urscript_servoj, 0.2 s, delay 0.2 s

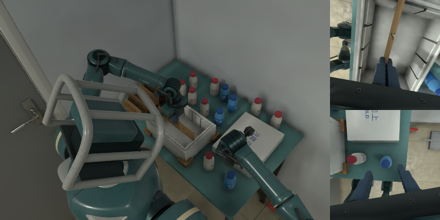R joints 83 46 -79 125 -105 91 -118, 408 -134 993, 25 7 -97, 27 -96 0, 52. L joints 103 46 -115 109 -87 72 -29, 431 200 921, 0 0 -100, 100 1 0, 2. Torso joints 405. Base. Camera -46 -377 1883, 39 52 -76, 73 -68 -9
servoj([1.4427, 0.7942, -1.3785, 2.1855, -1.8240, 1.5870, -2.0547]) # right
rq_move(133) # right
servoj([1.7910, 0.8042, -2.0142, 1.9052, -1.5126, 1.2534, -0.5078]) # left
rq_move(250) # left
set_torso([0.405])
set_base([0.000, 0.000, 0.0000])

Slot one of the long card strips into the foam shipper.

servoj([1.7477, 0.7961, -2.0305, 1.8951, -1.5537, 1.2162, -0.4980]) # left
rq_move(255) # left
set_base([0.000, 0.000, 0.0001])
